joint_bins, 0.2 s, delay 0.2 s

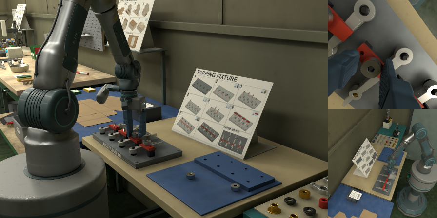R joints -23 24 129 0 27 -2, 406 161 68, 0 0 -100, -43 90 0, 35. Torso joints 226. Base. Camera -344 -984 560, 60 75 -28, 78 -63 -3

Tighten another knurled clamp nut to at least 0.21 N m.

131 127 131 128 127 34 99 128 128 128 128
